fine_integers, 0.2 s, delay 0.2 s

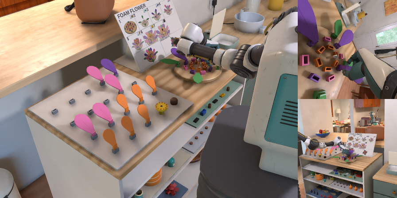R 311 -684 63, -41 1 -91, -11 -99 4, 4, tips 15 32 124, 16 59 126, 7 45 63, -10 43 56, -22 42 51. Base. Camera 56 572 774, 34 -73 -59, -91 -41 -2
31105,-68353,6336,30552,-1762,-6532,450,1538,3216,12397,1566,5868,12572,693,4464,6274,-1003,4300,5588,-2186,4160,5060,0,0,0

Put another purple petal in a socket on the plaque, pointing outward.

31390,-68215,6167,30034,-1833,-7564,0,1638,4016,12197,1666,5068,12272,689,4471,6274,-1018,4325,5575,-2149,4160,5055,-4,-4,-5
